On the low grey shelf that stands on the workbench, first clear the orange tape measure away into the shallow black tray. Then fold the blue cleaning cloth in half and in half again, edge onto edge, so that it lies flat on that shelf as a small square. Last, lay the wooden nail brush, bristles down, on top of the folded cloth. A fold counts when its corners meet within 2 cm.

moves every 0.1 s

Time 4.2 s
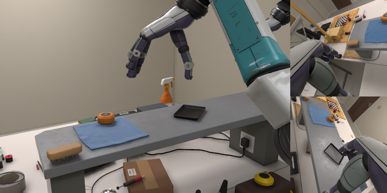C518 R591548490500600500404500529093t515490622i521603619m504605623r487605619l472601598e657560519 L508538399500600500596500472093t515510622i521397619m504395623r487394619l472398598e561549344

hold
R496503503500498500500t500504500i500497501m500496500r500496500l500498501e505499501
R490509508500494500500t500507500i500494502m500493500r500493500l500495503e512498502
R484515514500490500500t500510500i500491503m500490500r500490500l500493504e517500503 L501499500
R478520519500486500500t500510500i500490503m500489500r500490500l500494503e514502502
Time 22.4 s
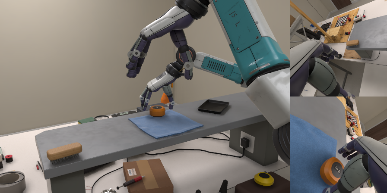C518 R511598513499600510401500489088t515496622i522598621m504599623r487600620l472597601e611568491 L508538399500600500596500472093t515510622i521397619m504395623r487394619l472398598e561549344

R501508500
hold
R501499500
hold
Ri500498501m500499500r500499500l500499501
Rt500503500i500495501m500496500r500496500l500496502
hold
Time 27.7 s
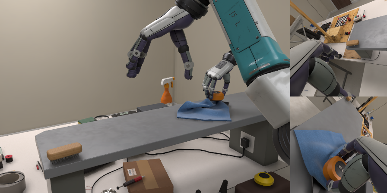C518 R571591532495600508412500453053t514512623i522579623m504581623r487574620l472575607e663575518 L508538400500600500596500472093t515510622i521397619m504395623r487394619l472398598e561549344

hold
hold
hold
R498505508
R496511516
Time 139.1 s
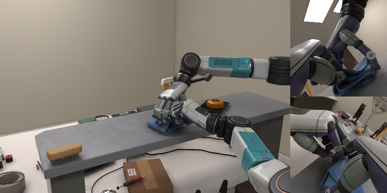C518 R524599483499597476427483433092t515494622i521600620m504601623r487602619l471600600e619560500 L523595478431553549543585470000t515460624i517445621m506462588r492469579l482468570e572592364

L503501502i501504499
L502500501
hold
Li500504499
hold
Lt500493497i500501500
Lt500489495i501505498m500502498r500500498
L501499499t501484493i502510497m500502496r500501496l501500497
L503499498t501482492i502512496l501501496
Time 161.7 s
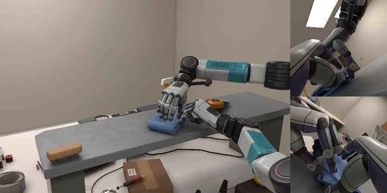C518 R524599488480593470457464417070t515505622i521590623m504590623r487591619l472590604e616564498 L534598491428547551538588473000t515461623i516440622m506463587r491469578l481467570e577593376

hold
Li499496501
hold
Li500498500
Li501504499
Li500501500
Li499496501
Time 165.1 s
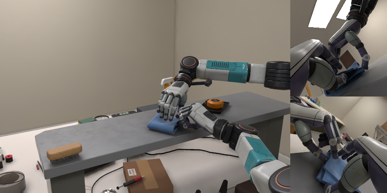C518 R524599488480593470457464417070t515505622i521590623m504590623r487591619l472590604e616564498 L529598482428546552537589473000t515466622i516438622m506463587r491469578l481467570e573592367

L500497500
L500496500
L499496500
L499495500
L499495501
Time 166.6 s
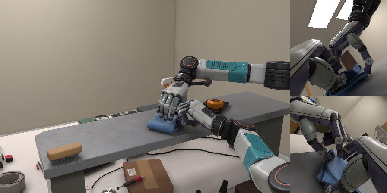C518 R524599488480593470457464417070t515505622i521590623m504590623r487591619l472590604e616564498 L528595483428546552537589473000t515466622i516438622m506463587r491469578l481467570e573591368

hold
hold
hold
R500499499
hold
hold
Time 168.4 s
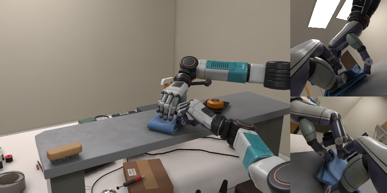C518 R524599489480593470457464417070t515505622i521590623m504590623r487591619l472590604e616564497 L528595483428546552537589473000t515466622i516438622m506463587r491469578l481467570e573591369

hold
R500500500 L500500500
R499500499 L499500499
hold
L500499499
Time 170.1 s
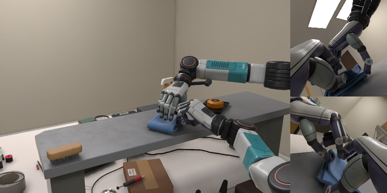C518 R524598488480593470457464417070t515505622i521590623m504590623r487591619l472590604e616564497 L528595483428546552537589473000t515466622i516438622m506463587r491469578l481467570e573591368

L502501500t500494500i500497501
L501501500499500499500t500494499i500499500
L501502499498500498500t500495500i501503500
Lt500495500i500502500
L501501499499500499500i499500500
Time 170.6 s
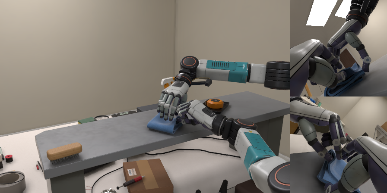C518 R524598488480593470457464417070t515505622i521590623m504590623r487591619l472590604e617564498 L528596483429549551539587472000t516460623i516437622m506463588r491469578l481467570e573591368

L501501499499500499500t500494499i500502499
Lt500493499i501504499
Lt499493499i500501500
Li499496501
Li499496501
Lt499493498i500501500
Li501504499
Li501505499
hold
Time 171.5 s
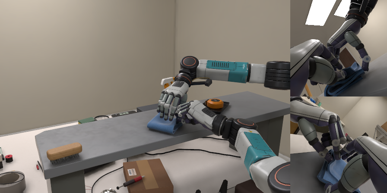C518 R524598488480593470457464417070t515505622i521590623m504590623r487591619l472590604e617564498 L529597483429550551540587471000t516458624i516441622m506462588r491469578l481467570e573591368

Li499496501
hold
Lt499497498i499497501
L500499499i500503500
L500499498i501504499
Lt499498498i501505499
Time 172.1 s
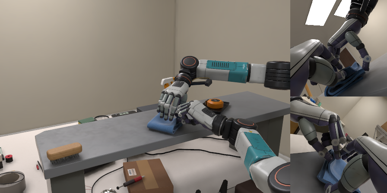C518 R524598488480593470457464417070t515505622i521590623m504590623r487591619l472590604e617564498 L528596482429550551540587471000t516459623i516440622m506462588r491469578l481467570e573591368

Lt499498499
Lt499499499i499496501
hold
Lt499499499i502509498
Li503509498
hold
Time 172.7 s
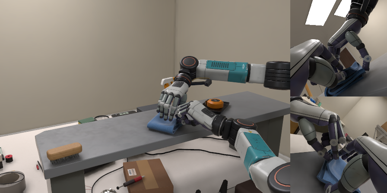C518 R524599488480593470457464417070t515505622i521590623m504590623r487591619l472590604e616564498 L528597482429550550540587471000t516461623i518444621m506463587r491469578l481467570e573591367

Li501502500
R500500500 L500500500i501501500
R500500501
L501499500i501501500
Li501501500
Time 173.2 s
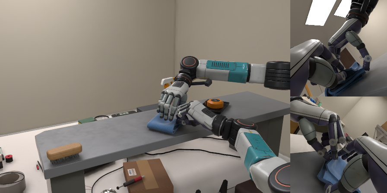C518 R524599488480593470457464417070t515505622i521590623m504590623r487591619l472590604e616564498 L528597482429550551540587471000t516461623i519445621m506463587r491469578l481467570e573591367

hold
Li501501500
R500499499 L500500499
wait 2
L501499500
L501499501
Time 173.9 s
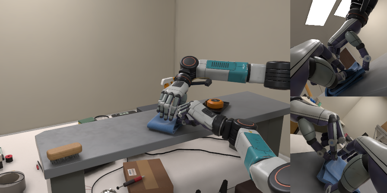C518 R524598488480593470457464417070t515505622i521590623m504590623r487591619l472590604e616564498 L529597482429550551540587471000t516461623i521445621m506463587r491469578l481467570e573591368

L501500502
L501500502
L501500503
L501500503
L501501502
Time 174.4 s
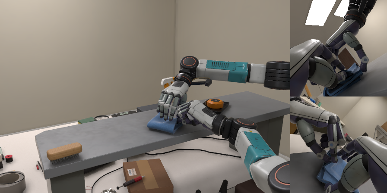C518 R524598488480593470457464417070t515505622i521590623m504590623r487591619l472590604e616564498 L529597484429549551540587471000t516461623i521445621m506463587r491469578l481467570e573591369

L501501501
hold
hold
hold
Ri500495501m500494500r500494500
Ri501494501m500495500r499494500
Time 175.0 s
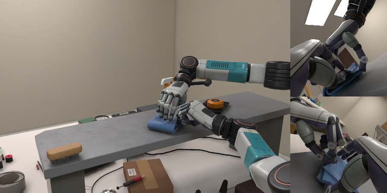C518 R524599488480593470457464417069t515505622i521589623m504589623r487589619l472590604e616564498 L529597484429550551540587471000t516461623i521445621m506463587r491469578l481467570e574592369

Ri501494501m500495500r499494500
Ri500495500m500496500r500494500 L501499500
R500500500i500497500m500496500 Le499497501
R499500499i500497500m500496500r501495500 L499500499
Ri500494500m500496500r500496500
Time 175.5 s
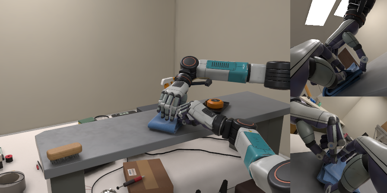C518 R524599489480593470457464417062t515505622i522581623m504582623r487580619l472590604e616564497 L529597484429550550540587471000t516461623i521445621m506463587r491469578l481467570e573591370

Rm500496500r500496500
Ri500495500m500496500r500496500
Ri500497500m500496500r500496500
R502499501m500496500
Rm500496500r500498500
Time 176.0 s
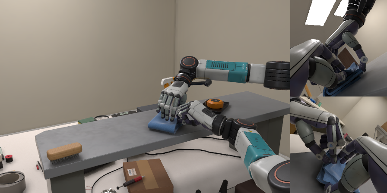C518 R524598488480593470457464417055t515505622i521575623m504576623r487574619l472590604e616564497 L529597484429550550540587471000t516461623i521445621m506463587r491469578l481467570e573591369

R501499500
L500500500
R500500499502500498500
R500500499504500497500
R499501498505500496500 L501500500
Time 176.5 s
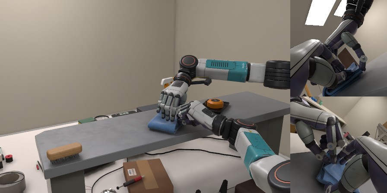C518 R524598488482595473456467416054t515505622i521574623m504573623r487573619l472590604e616563497 L529597484429550551540587471000t516461623i521445621m506463587r491469578l481467570e573591370

R499502498505500496500
R499501498504500497500
R500500499503499498500 L500500499
R501500499502499499500
hold
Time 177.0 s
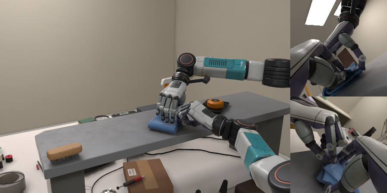C518 R524599488487597479455475414054t515505622i521574623m504573623r487573619l472590604e614561495 L529598484429550551540587471000t516461623i521445621m506463587r491469578l481467570e574591369

hold
R500500500501500499500 L500499501t499500499i497500500
R500500499502500499500 L499498501t499504499i495495501
R499500498503500499500 L499496501t499507499i494492501
R500500499504501498500 L499495502
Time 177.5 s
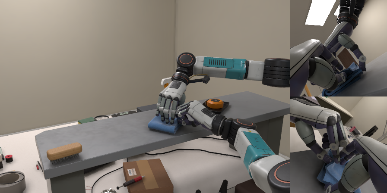C518 R524600488488598482455479413054t515505622i521574623m504573623r487573619l472590604e613561495 L528597484429550550540587471000t515464622i516440622m506463587r491469578l481467570e573591370

R500500499503500498500 L499495504t500503500i499497500
R500500499503500499500 L499496504
R500500499 L501496505i500501500
L502497506
L503498506t500499500
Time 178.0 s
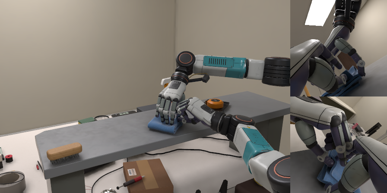C518 R524600488490599486454483413054t515505622i521574623m504573623r487573619l472590604e613560495 L528595487429550551540587471002t515467622i516438622m506464587r491469578l481467570e574590373

L503499506
L504500506
L504501505
L505502505
L506502505
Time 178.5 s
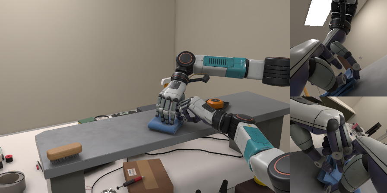C518 R524600488490599486454483413054t515505622i521574623m504573623r487573619l472590604e613560495 L530596490429549551540587471000t515466622i516438622m506464587r491469578l481467570e576590376

L508501504e501498504
L509500503
L510499501
L512499500
L513498499
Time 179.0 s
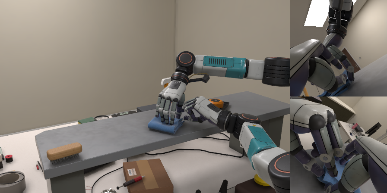C518 R524600488490599486454483413054t515505622i521574623m504573623r487573619l472590604e613560495 L535596492429550551540587471000t515466622i516438622m506464587r491469578l481467570e577590377

L512497499
L507498499
hold
hold
hold
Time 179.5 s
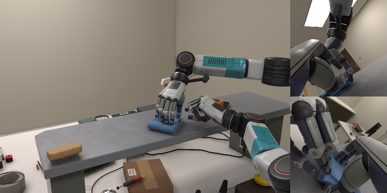C518 R524600488490599486454483413054t515505622i521574623m504573623r487573619l472590604e613560495 L538595491429550550540587471000t515466622i516438622m506464587r491469578l481467570e577591377

hold
hold
R500501501 L501500502
R500500502
hold
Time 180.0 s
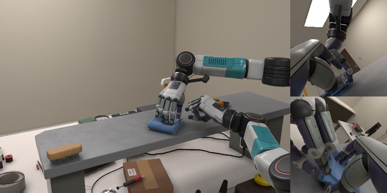C518 R524600488490599486454483413054t515505622i521574623m504573623r487573619l472590604e613560494 L539595492429549551540587471000t515466622i516438622m506464587r491469578l481467570e577591377

R500500500 L500500500
R500500498
L500499500
hold
R501500500 L500499499t500499501i500502500
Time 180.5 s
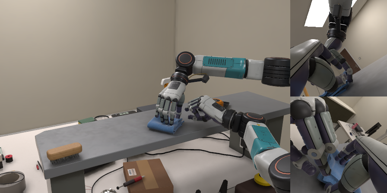C518 R523600488490599486454483413054t515505622i521574623m504573623r487573619l472590604e613560494 L538595492429550551540587471000t515466622i516438622m506464587r491469578l481467570e577591377

L499498496t500496500i501505499
L496496493
L492493489t500495500i500504499
L488492485t500496500e490494486
L485494484t500496500i500501500e490494485
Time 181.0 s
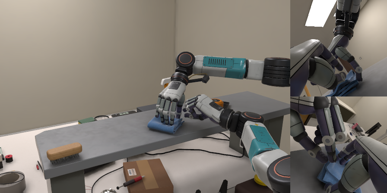C518 R524601488490599486454483413054t515505622i521574623m504573623r487573619l472590604e613560494 L534593486429549550540587471000t515461622i517444621m506463587r491469578l481467570e574590373

R500499500 L483498486t500495500i500501500e493496486
L485501490t500495500i500502500
L488503495i501504499
L492506499t500494498m500501498r500500499l501500500
L497507502t500492497i500504499m500502496r500501496l501501497
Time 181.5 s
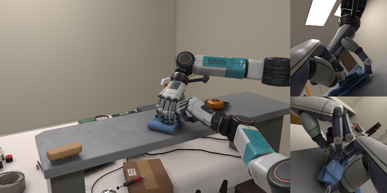C518 R524600488490599486454483413054t515505622i521574623m504573623r487573619l472590604e613560494 L528595483429550551540587471000t515459623i517447620m506463587r491469578l482467570e572589368

L501507504t500491497i500505499m500502496
L502506505t501484494i502512496m500502496r500501496l501501496
L503504507t502477489i503519492m500502496r500501496l502500496
L504503508t503475488i504519491m500502496r500501496l502500496
L504502507t503474488i503518491m500502496r500501496l502500496
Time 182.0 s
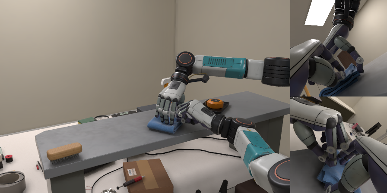C518 R524600488490599486454483413054t515505622i521574623m504573623r487573619l472590604e613560494 L529598487429550551540587471000t515459623i518451619m506463585r492470572l483469563e574591372

L503501506m500502496r500501496l501500496
L503500506r500501496l500501496
L504499506m501502496r500501496l500501496
L503499505m501502496r500501496l500500497
L502499504r500500496
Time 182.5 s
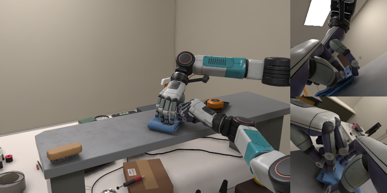C518 R524600488490599486454483413054t515505622i521574623m504573623r487573619l472590604e613560494 L530598490429550550540587471000t515458623i518450619m506463583r492472567l483469557e576591375

Lm500502496
Lr500500497
Lm500502496r500500497
hold
R500500500 L500500500m500502496
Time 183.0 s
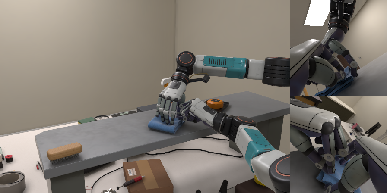C518 R524600488490599486454483413054t515505622i521574623m504573623r487573619l472590604e613560494 L531598490429550551540587471000t515458623i518450619m506463582r492472564l483469556e577591376

R499500499 L499500499
Lm500501496
Lm501501496
Lm501501496
Lm501501496
Lm500501496
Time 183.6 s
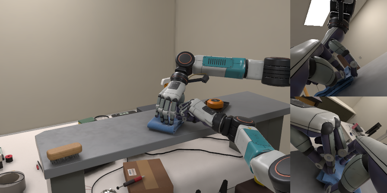C518 R523600488490599486454483413054t515505622i521574623m504573623r487573619l472590604e612560494 L530598490429550550540587471000t514457623i518450619m507463578r492472564l483469556e576591376

Lm500501496
hold
Lm500501497
Lm500502497
hold
hold
Lm500502498
hold
Lm501501498
Lm501501497
hold
hold
hold
hold
Lm500501498
hold
hold
hold
Lm500501498
hold
hold
hold
hold
hold
Lm501501498
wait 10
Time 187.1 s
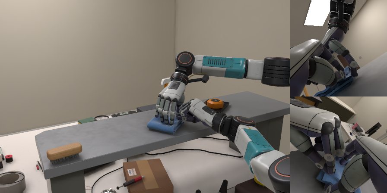C518 R523600488490599486454483413054t515505622i521574623m504573623r487573619l472590604e612560494 L530598490429550550540587471000t514457623i518450619m507466572r492472564l483469556e576591376

R502499501497500501500
R502498502494500503500
R502496503491500505500
R503495504489500506500 L500499500
R503495505489500505500
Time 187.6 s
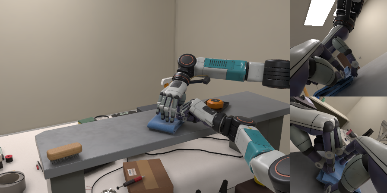C518 R524599489484595474456469416054t515505622i521574623m504573623r487573619l472590604e614563495 L530598490429550551540587471000t514457623i518450619m507466572r492472564l483469556e576591376

R503494505492500504500
R503492504 L501497499e498497500
R504488504501500500500 L502494499e497495500
R503485504504500498500 L503491498
R502484505505500497500 L506490496
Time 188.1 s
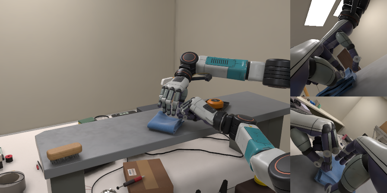C518 R525594491482593470457465417054t515505622i521574623m504573623r487573619l472590604e614562496 L531596490429550551540587471000t514457623i518450619m507466572r492472564l483469556e576590375

R502482506506500497500 L512488491
R504483506507500496500 L517487487
R504486506507500496500 L519489483t502490495i501507497r500500498l501500499e494500486
R503489505506500497500 L520492481t501495497i500501499l501500500e494501485
L517495482t501496498m500501502r499499502l501500505e496503487
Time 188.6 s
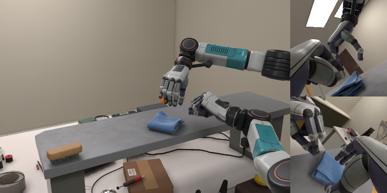C518 R527586495488597481455477414054t515505622i521574623m504573623r487573619l472590604e613554494 L540590482429549551540587471000t514458622i518448620m507466572r492472563l483469556e573590368

R501498500 L514498486t501495498i501502499m500501504r499499504l500500506e498503490
L508498493m500500505r499499504l500500506
L503499498m500500505r500499502l500500504
Lt500500499i498488502m499497513r500498510l499499511
Lt500497498i498486503m499498510r500499506l500499508
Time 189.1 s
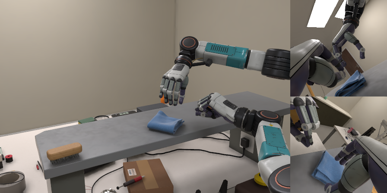C518 R527586495488597481455478414054t515505622i521574623m504573623r487573619l472590604e613554494 L544589479429550551540587471000t515458622i518445620m507467576r492470571l482469564e572591365

Lm500499506r500500502l500499503
R500499500 Li499496501m500501500r500501496l501500498
L500499499m501501499l501500497
L501499498t499498499m500501499r500501497l501500498
Lm500500499r500500497
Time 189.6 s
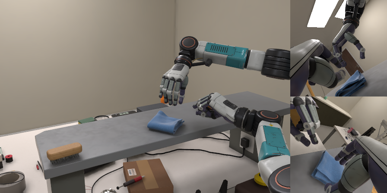C518 R527586495488597481455478414054t515505622i521574623m504573623r487573619l472590604e612554494 L544589478429550551540587471000t516457621i516435623m506466580r492470572l482469565e572591365

Lt498498499l501500499
Lt498498499
hold
Lt499498500m501501499
hold
L500499500
hold
Lt498497499
Li499501500
hold
Li500501500
hold
Lt498501501i500502500m500498508r499499507l499499507
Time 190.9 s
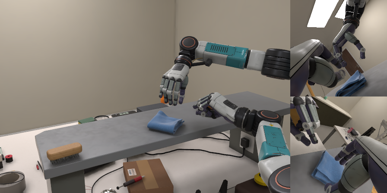C518 R527586495488597481455478414054t515505622i521574623m504573623r487573619l472590604e612553494 L544589478429550551540587471000t516456621i516436623m507466579r492470571l483469564e572591365

Lt498500500i501505499
Lt498500500l500499506
hold
Li499497501
Li499496501
hold
Li500502500
Li501504499
Lt498501499i501505499
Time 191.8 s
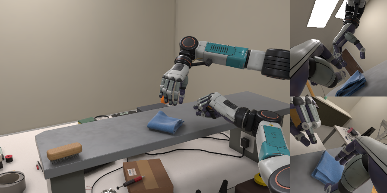C518 R527586495488597481455478414054t515505622i521574623m504573623r487573619l472590604e612553494 L544589478429550551540587471000t516459622i516440622m506464583r491469578l482468570e572591365

hold
Lt498501500i499496501
Lt498502500
Li499497501
Li501503500
Li501504499
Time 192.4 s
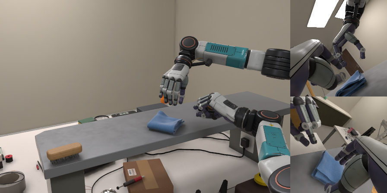C518 R527586495488597481455478414054t515505622i521574623m504573623r487573619l472590604e612553494 L544589478429550551540587471000t514462622i516439622m507464586r491469578l482468570e572591365

Li501505499
Lt500501500
Li499496501
Li499497501
Li500501500
hold
Lt501500500i501504499
Li501504499
hold
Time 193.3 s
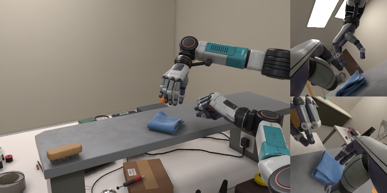C518 R527586495488597481455478414054t515505622i521574623m504573623r487573619l472590604e612553494 L544589478429550551540587471000t515463622i517445621m507464587r491469578l482468570e572591365

Li500501500
hold
Rt500503501i500506500m500506500r500507500l501495502 Lt500501500i499496501
R503499501501503499500t500505500i500511499m500513500r500512500l501496501 L495495495497499501500t500504500i498493501
R506499504501507499500t500501500i500513499m500515500r500515500l500501500 L488489489493499502500t500508500i498490502
R510498507501511499500t500495500i500512499m500514500r500513500l500506498e529499527 L481482483489498504500t501510500i499489501
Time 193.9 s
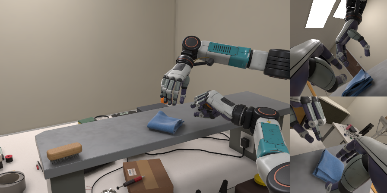C518 R529586497488598483448479417064t515508622i521586623m504586623r487587620l472588605e617554498 L540586475428551546539585465003t515468622i516437622m507464587r491469578l482468570e570588363

R513497509501514499500t500491500i500511499m500512500r500512500l500508497e535498528 L476478478486498506500t500511500i499489501e484470481
R515497510501516498500t500490500i500511498m500511500r500511500l500508497 L471476476484498506500t500511500i500489500
R513497510502517498500t500489500i500510498m500511500r501508500l500508496 L467475475483497506500t500511500i500489500
R514497511502518498500t500489499i500510497m500511499r500511499l500506497 L467478476482497506500t500512500i500489500
R515497511501518498500t500489497i500510495m500511497r500512497l500506496 L467479477482498506500t500511500i500489499e492466483
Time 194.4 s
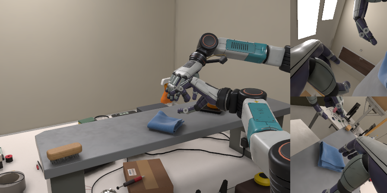C518 R536584503488599491424484437093t515491622i522603619m504604623r487604619l472600599e635553511 L523574462420554526531575441029t515485622i515419623m507464587r491469578l482468570e563571353

R515497511501518498500t497489496i500512494m500511495r500512495l500509494 L468482479483498506500e494466485
R515498511501518498500t497492496m500508496r500509496 L468484480483497507500t500504500e496468488
R516498512502518498500m500505497r500505497l500506496 L468486482483497507500i500499500
R516498512502518497500 L467487483483498506500
R515499511501518497500t503499499 L466488483483498506500
